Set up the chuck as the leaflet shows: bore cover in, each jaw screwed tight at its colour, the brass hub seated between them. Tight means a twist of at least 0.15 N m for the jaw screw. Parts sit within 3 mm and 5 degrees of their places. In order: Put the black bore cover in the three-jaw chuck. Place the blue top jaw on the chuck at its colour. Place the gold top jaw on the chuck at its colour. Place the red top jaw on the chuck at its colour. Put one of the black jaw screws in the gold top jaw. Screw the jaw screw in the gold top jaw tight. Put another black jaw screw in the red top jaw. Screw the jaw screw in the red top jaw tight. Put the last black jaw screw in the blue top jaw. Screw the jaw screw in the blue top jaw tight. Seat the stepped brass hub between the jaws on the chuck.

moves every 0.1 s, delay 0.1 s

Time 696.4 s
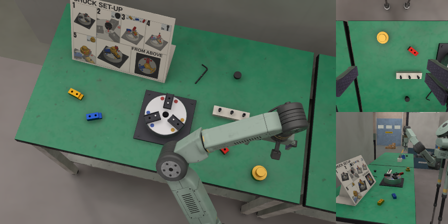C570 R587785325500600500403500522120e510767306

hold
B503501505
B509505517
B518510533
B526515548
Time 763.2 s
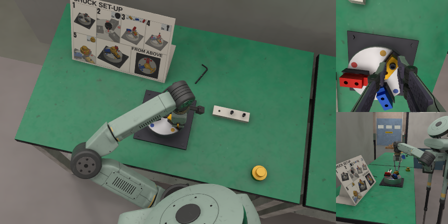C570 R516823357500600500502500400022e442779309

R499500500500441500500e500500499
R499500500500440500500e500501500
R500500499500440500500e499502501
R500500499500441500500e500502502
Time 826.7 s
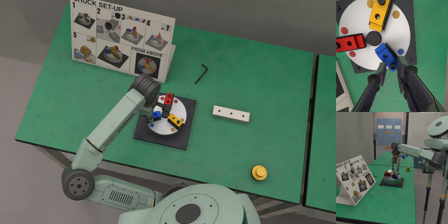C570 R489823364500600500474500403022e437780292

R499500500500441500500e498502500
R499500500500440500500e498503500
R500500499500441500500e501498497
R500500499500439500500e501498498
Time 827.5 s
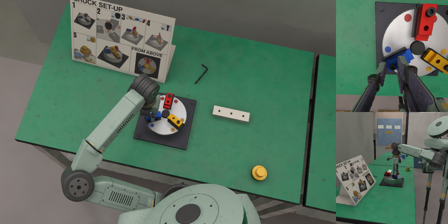C570 R488823363500600500600500494022e436780291

R500500499500440500500e500501500
R501500500500440500500e500502501
R501500500500440500500e500502502
R501500499500440500500e501498500
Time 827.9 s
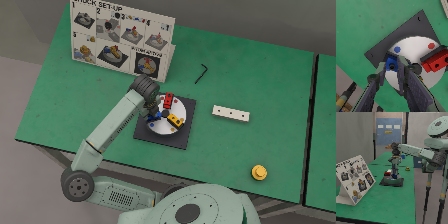C570 R489823363500600500568500573022e437779291

R500500499500439500500e501498500
R500500500499439500500e500499500
R501500501500439500500e502496499
R501500501500443500478e501497499
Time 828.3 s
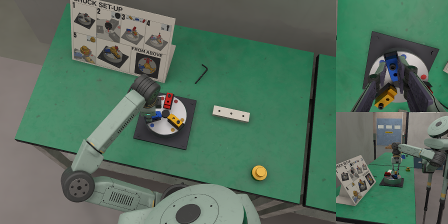C570 R489823363500600500485500599022e437779291

R500500500500465500500
R500500500500486500500e499501500
hold
hold
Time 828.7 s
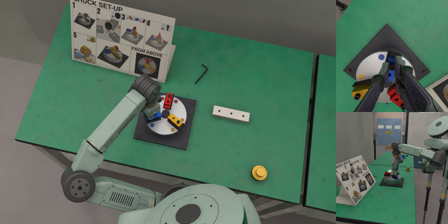C570 R489823363500600500445500584010e437778290

hold
hold
hold
hold
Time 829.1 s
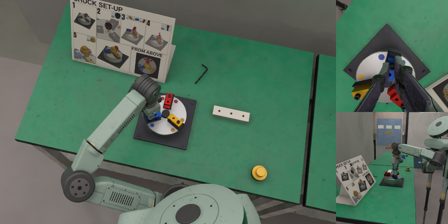C570 R489823363500600500445500584009e437778291

hold
R500500500500525499500
R500500500500550499500
R500500500500559500500
R500500500500560500500e495520512
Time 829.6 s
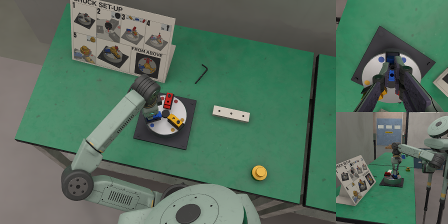C570 R489823363500600500478500598008e435783293

R500500500500560500500e499505503
R500500500500562500500e500501501
R500500500500560500500e499502501
R500500501500561500500e500500500
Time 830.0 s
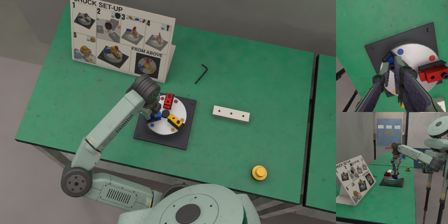C570 R488823363500600500561500579008e434788296

R500500501500560500500e500499500
R500500501500559500500e500502502
R500500501500560500500e500501501
R500500501500560500500e500500500
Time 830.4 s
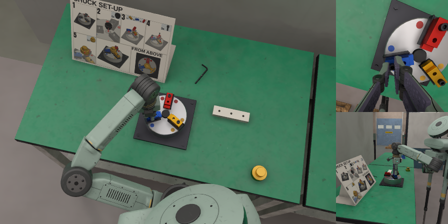C570 R488823363500600500600500501008e434788296

R500500501500560500500e501497499
R500500501500561500500e500500501
R501500501500560500500e500499500
R501500501500559500500e500498499
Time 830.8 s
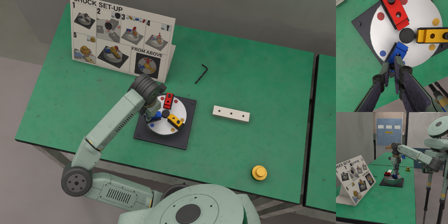C570 R488823363500600500564500423008e434788296

R501500501500559500500e500501501
R501500500500561500500e500501501
R501500500500561500500e500499499
R501500500500561500500e499501500
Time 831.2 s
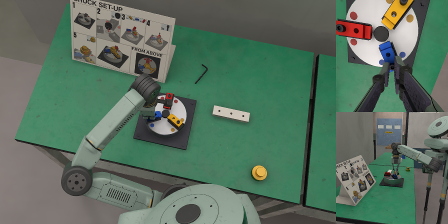C570 R489823363500600500482500402008e434788297

R501500500500560500500e499503502
R501500500500561500500e500500500
R501500500500560499500e500499499
R501500500500557499515e500501500
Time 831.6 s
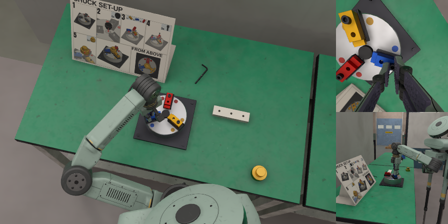C570 R489823363500600500412500452008e434788297

R500500500500537500513
hold
hold
R500500500500496500500
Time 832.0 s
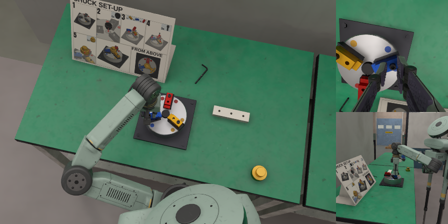C570 R489823363500600500400500505022e434789297

R500500500500475500500
R500500500500453500500e507474485
R500500500500441500500
R499500500500441500500e506483490
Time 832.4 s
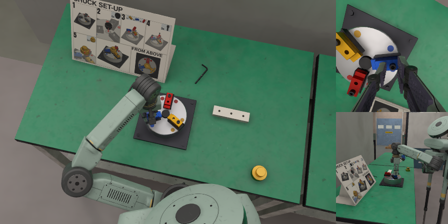C570 R489823363500600500405500470022e435784294

R499500501500440500500e501497498
R499500501500440500500e498504501
R500500500500440500500e500500499
R500500500500439500500e500499498
